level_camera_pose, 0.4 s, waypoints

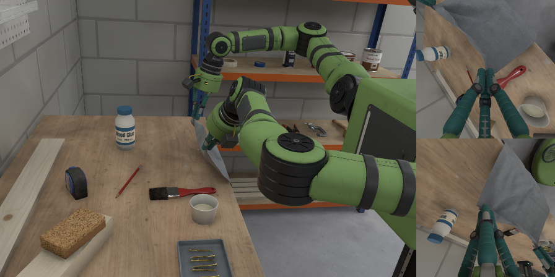R -6 415 1047, -22 98 -3, 97 21 -10, 4. L 29 415 838, -32 80 50, 90 43 -11, 4. Camera 538, 3 43 90, 100 -7 0
R499604512478598497597521490004 L507604460468580550590543489004

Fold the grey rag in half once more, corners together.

R484612509473596499596527490001 L492612457459577550586551492000
